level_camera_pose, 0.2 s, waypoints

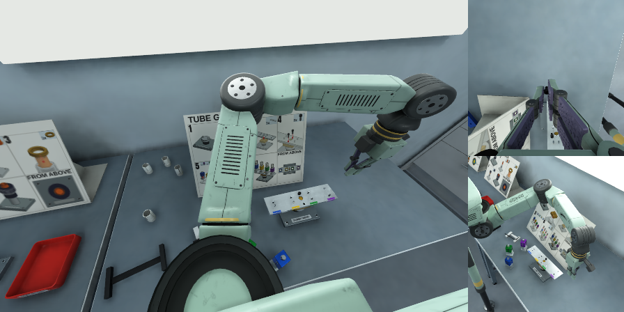R 379 401 306, -1 100 0, 21 1 -98, 7. Base. Head -12 48. Camera 545, 0 74 67, 100 0 0
R595600326499600500521501402007 B500500500 E500500

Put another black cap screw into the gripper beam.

R595600326500600500521500402006 B490533500 E496498
